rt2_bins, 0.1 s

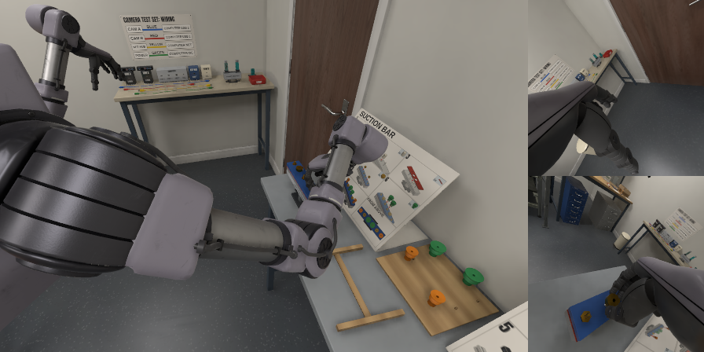R 552 -364 119, 0 0 -100, 31 95 0, 18, tips 15 29 124, 22 64 126, 5 61 125, -12 43 55, -28 40 51. L 592 425 346, 0 0 -100, -100 0 0, 96, tips 15 12 123, 26 -105 124, 5 -106 125, -16 -106 122, -40 -102 103. Base. Camera -51 -409 623, 74 27 -62, 35 -94 1

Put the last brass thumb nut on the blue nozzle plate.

0 128 128 127 128 128 128 245 128 128 128 128 128 128 128 128 128 128 128 128 128 128 128 128 128 128 128 128 128 0 128 128 128 128 128 128 128 128 128 128 128 128 128 128 128 128 128 128
